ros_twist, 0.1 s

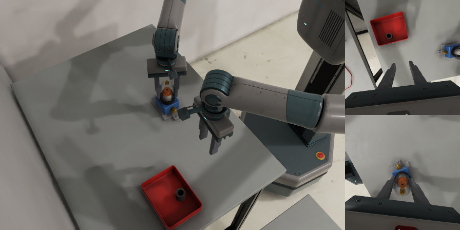R 712 -79 85, 0 0 -100, 94 -34 1, 53. L 711 213 179, -1 0 -100, 3 -100 0, 48. Camera 1019 608 1041, -24 -51 -82, -90 44 0

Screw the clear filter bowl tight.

right_twist: {linear: {x: 0.000, y: 0.000, z: 0.000}, angular: {x: 0.00, y: 0.00, z: -0.03}}
right_gripper: {position: 0.068}
left_twist: {linear: {x: 0.000, y: 0.000, z: 0.000}, angular: {x: 0.00, y: 0.00, z: 0.00}}
left_gripper: {position: 0.048}
